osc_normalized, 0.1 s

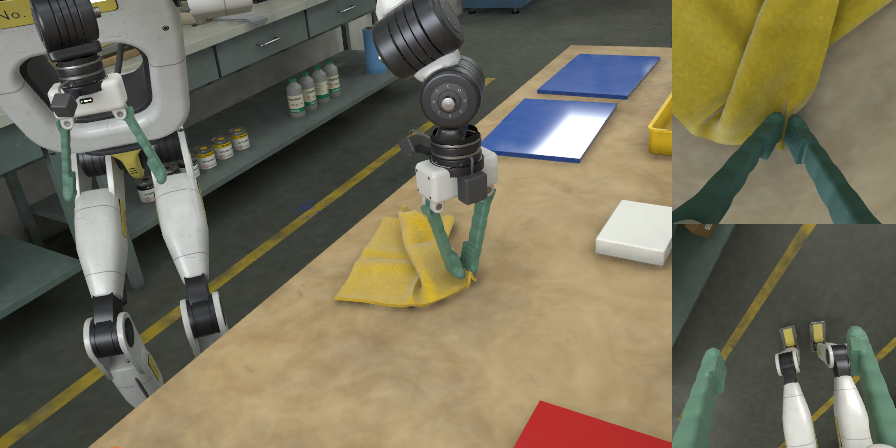R 428 71 962, 0 0 -100, 0 -100 0, 124. L 667 538 840, 0 0 -100, -24 97 0, 3. Camera 1435 287 1349, -88 10 -47, 18 98 -13

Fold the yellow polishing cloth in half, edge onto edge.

[0.000, 0.000, 0.000, 0.000, 0.000, 0.000, -1.00, 0.002, -0.002, 0.015, 0.000, 0.000, 0.000, 1.00]
